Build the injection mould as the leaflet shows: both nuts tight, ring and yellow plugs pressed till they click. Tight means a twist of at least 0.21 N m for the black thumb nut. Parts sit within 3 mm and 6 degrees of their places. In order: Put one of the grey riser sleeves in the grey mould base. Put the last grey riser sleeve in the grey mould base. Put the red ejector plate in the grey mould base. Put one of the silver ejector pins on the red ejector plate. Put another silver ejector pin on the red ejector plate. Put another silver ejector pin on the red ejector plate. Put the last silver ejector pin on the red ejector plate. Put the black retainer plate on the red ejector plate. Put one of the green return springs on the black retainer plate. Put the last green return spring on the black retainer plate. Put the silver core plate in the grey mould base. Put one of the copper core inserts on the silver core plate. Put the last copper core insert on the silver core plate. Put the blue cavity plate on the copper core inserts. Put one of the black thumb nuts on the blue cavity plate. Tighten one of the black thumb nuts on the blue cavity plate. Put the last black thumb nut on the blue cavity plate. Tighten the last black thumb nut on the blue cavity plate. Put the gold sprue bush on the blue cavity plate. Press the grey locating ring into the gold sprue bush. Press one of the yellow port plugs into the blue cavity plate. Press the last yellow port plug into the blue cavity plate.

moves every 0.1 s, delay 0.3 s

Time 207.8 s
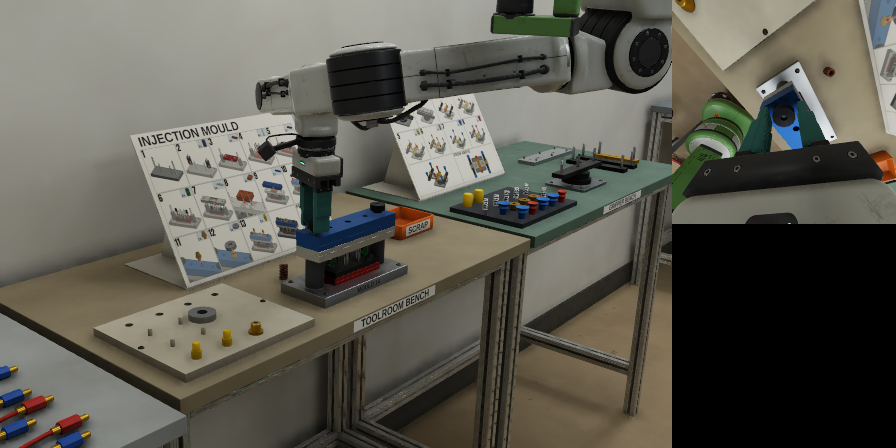C517 R497611601500600500444500583038e515536522

R500500500500441500500
R500499500500441500500e501505499
R501500500500441499500
R500500500500441499500e501505499
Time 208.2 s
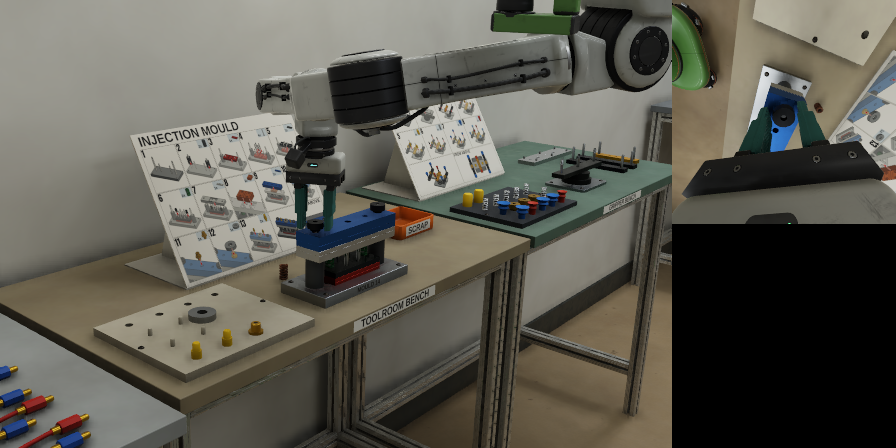C517 R497611601500600500400500509038e515539522

R500500500500440500500
R500499500500440500500
R501500500500441500500e501507501
R500500500500441500500
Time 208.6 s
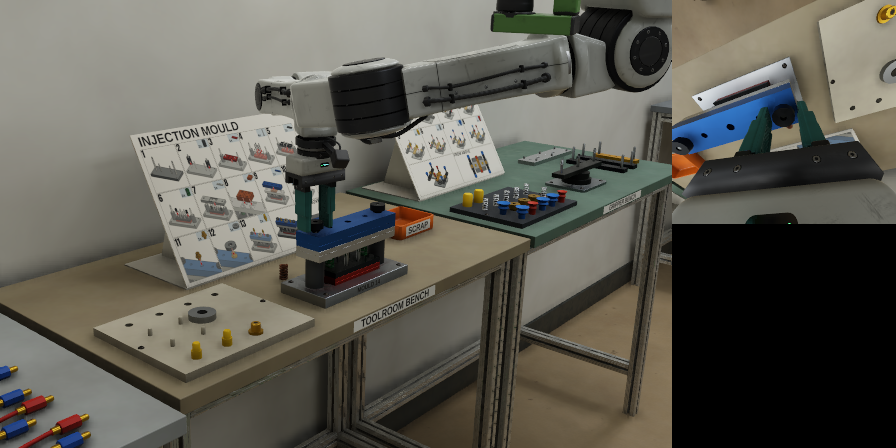C517 R497611601500600500430500429038e516541522

R500499500500441500500e501506501
R501499500500441500500
R500500500500441500500e502509500
R500500500500441500500
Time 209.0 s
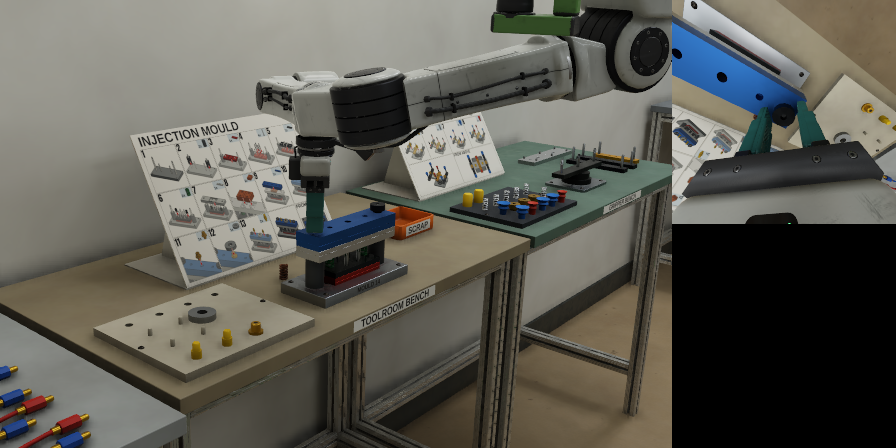C517 R497611602500600500511500401038e516545521

R500500500500441500500e503511500
R501500500500441500500
R500500500500446500478e503510500
R500499500500466500500
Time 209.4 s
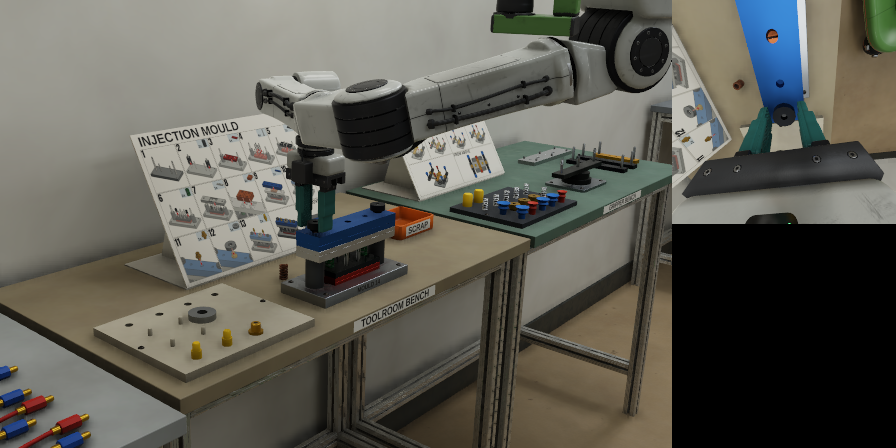C517 R497611602500600500584500445038e517549521

R500499500500486500500
hold
hold
hold
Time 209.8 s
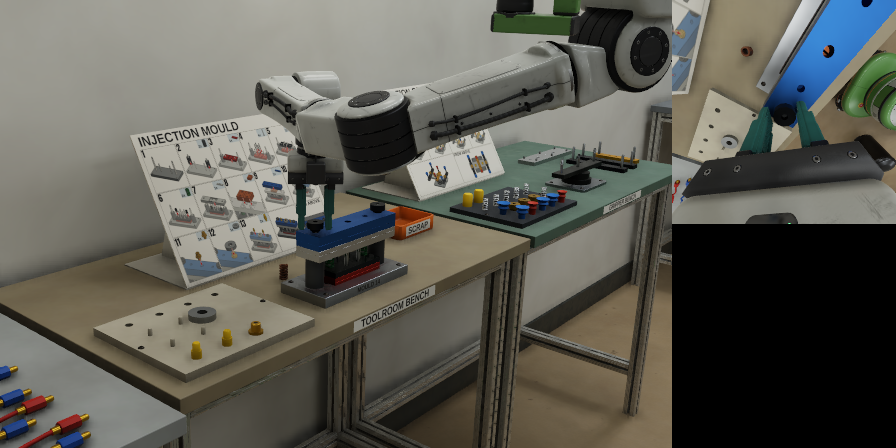C517 R497611601500600500600500505032e518553522

hold
R500500500500525500500e498493499
R500500500500549500500
R500500500500558500500e497488499
R500500500500559500500
